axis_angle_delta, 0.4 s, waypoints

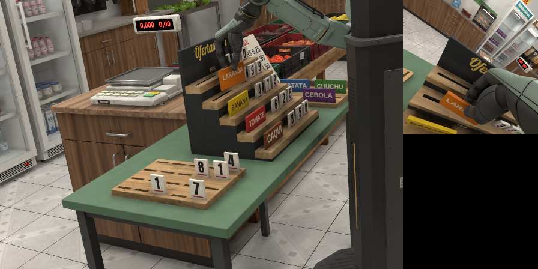R 182 417 1048, 3 1 -100, 74 67 2, 3, tips 19 45 149, 31 66 150, 8 67 150, -13 51 67. Base. Camera -1482 641 1391, 95 -6 -32, -10 -99 -13

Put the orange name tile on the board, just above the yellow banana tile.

position: -2.3 3.5 -0.8; rotation: 0.05 0.06 1.00 6.0; gripper: 0.0; thumb: 0.1 1.6 -0.5; index: -0.2 -0.8 -0.3; middle: 0.0 -0.6 -0.3; ring: 0.0 0.0 0.0
base: 0.0 0.0 -0.1
